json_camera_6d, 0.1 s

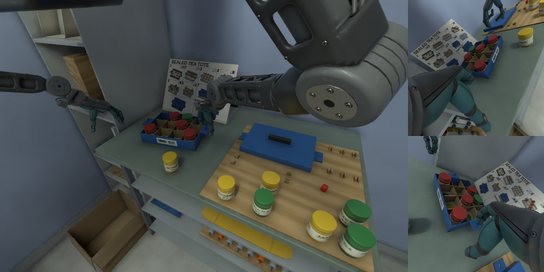R 12 -34 749, 6 80 59, -38 -53 76, 68, tips 15 6 124, 24 88 125, 6 88 126, -10 40 66. L -418 -46 807, 5 81 59, -86 33 -38, 96, tips 15 12 123, 21 -106 124, 4 -106 125, -13 -107 122. Base. Camera 532, -5 -81 -59
{"right": {"position": [0.012, -0.034, 0.749], "rotation": [-0.924, 0.266, -0.273, -0.377, -0.532, 0.758], "gripper": 0.068, "thumb": [0.015, 0.006, 0.124], "index": [0.024, 0.088, 0.125], "middle": [0.006, 0.088, 0.126], "ring": [-0.010, 0.040, 0.066]}, "left": {"position": [-0.418, -0.046, 0.807], "rotation": [0.503, 0.490, -0.712, -0.863, 0.328, -0.384], "gripper": 0.096, "thumb": [0.015, 0.012, 0.123], "index": [0.021, -0.106, 0.124], "middle": [0.004, -0.106, 0.125], "ring": [-0.013, -0.107, 0.122]}, "base": [0.000, 0.000, 0.000]}

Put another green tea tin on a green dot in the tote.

{"right": {"position": [0.036, -0.009, 0.712], "rotation": [-0.931, 0.257, -0.260, -0.361, -0.536, 0.763], "gripper": 0.069, "thumb": [0.015, 0.005, 0.124], "index": [0.024, 0.088, 0.125], "middle": [0.006, 0.088, 0.126], "ring": [-0.010, 0.040, 0.066]}, "left": {"position": [-0.418, -0.046, 0.807], "rotation": [0.504, 0.491, -0.711, -0.863, 0.328, -0.385], "gripper": 0.096, "thumb": [0.015, 0.012, 0.123], "index": [0.021, -0.106, 0.124], "middle": [0.004, -0.106, 0.125], "ring": [-0.013, -0.107, 0.122]}, "base": [0.000, 0.000, 0.000]}
